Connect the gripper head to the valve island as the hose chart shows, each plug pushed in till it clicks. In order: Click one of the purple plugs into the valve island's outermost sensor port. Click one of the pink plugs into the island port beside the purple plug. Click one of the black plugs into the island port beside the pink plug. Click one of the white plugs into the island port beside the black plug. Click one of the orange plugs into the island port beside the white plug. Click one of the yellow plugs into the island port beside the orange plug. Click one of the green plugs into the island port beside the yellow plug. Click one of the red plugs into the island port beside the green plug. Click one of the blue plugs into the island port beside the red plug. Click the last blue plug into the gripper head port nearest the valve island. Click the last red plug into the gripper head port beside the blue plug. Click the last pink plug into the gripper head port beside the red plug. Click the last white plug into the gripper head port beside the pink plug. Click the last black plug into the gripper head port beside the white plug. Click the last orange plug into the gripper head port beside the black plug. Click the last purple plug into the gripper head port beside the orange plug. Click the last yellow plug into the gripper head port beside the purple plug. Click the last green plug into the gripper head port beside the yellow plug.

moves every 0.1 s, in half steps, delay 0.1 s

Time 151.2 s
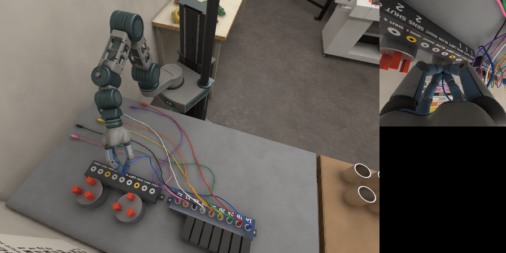C556 R443673317515567427584453474007t500488658i513500658m500514658r486500658e446594425

R562532465486508488500m500480488
R561532467495504495500r520500489
R558524474
R553514481m500479488r520500488
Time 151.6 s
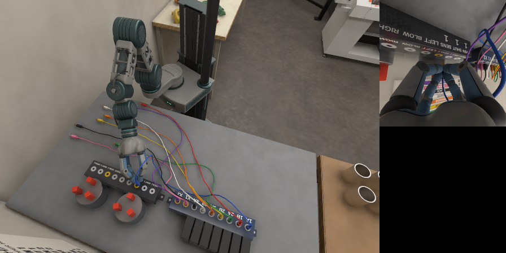C556 R457679308516558420578443475007t500488658i513500658m500514658r486500658e451596416

R549508485m500479487r521500488
R540504486
R528502490m500478487
R517502494r522500487
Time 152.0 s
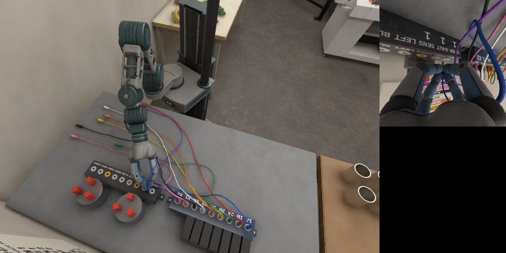C556 R466681306516558420578443475008t500488658i513500658m500514658r486500658e456596412

R510502497m500477486
R506500499
Rm500476485r523500486
hold
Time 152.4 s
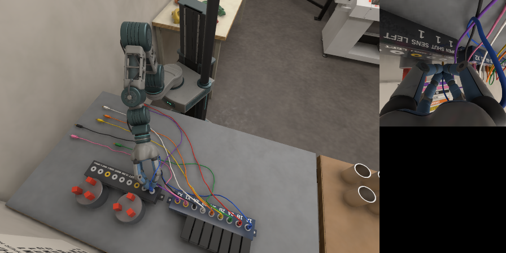C556 R467681305516558420578443475008t500488658i513500658m500515658r486500658e457596412

Rm500475485
Rr524500486
Rm500475484r524500485
R500502500m500474484r525500485
R500506500
R500506500502500500500m500473483r525500484
R500506500r526500484
